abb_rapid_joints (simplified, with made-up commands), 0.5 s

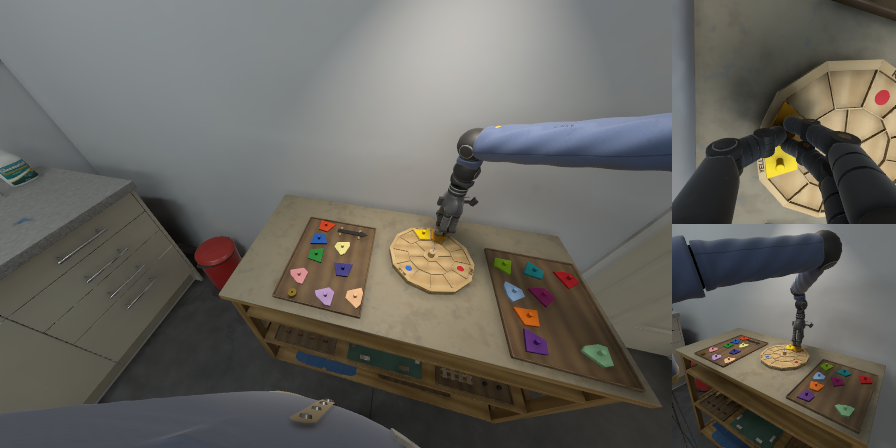R joints 102 23 -121 83 -67 17 -44, 861 -145 56, -7 0 -100, -97 -24 7, 0, tips 0 -8 175, 15 8 177, -15 6 177. Torso joints 708. Base. Camera 135 24 707, 66 25 -70, 35 -94 0
MoveAbsJ [101.5,22.8,-120.9,82.6,-67.1,16.8,-44.5], v10, fine, tool0;
g_MoveTo 0.0;
Set_thumb [0.0,-8.5,175.3];
Set_index [15.2,8.5,177.0];
Set_middle [-15.2,6.4,177.2];
Set_torso [708.1];
Set_base [0.0,0.0,0.0];

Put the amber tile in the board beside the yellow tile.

MoveAbsJ [101.3,22.7,-120.9,82.3,-67.0,16.7,-44.6], v10, fine, tool0;
Set_thumb [0.0,-6.6,174.4];
Set_index [15.2,6.3,176.9];
Set_middle [-15.2,4.9,176.7];
